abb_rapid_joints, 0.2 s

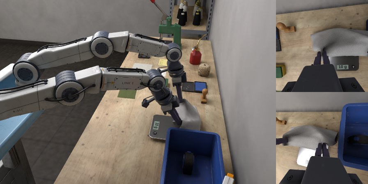R joints -29 73 29 0 50 29, 922 173 1012, 42 23 -88, 6 -97 -23, 3. L joints 14 66 39 0 62 -13, 922 339 1012, 22 5 -97, 2 -100 -4, 7. Torso joints 787. Camera 903 -640 1651, -16 83 -53, 98 19 0
T_ROB_R: MoveAbsJ [-29.2,73.0,28.5,-0.3,49.6,28.7], vmax, fine, tool0;
T_ROB_R: g_MoveTo 3.3;
T_ROB_L: MoveAbsJ [13.6,65.9,38.7,0.3,62.4,-12.7], vmax, fine, tool0;
T_ROB_L: g_MoveTo 6.9;
Set_torso [786.5];

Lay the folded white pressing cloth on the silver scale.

T_ROB_R: MoveAbsJ [-30.6,74.4,28.8,-0.1,57.4,29.9], vmax, fine, tool0;
T_ROB_R: g_MoveTo 1.4;
T_ROB_L: MoveAbsJ [14.1,67.1,41.8,-0.2,67.0,-13.1], vmax, fine, tool0;
T_ROB_L: g_MoveTo 4.7;
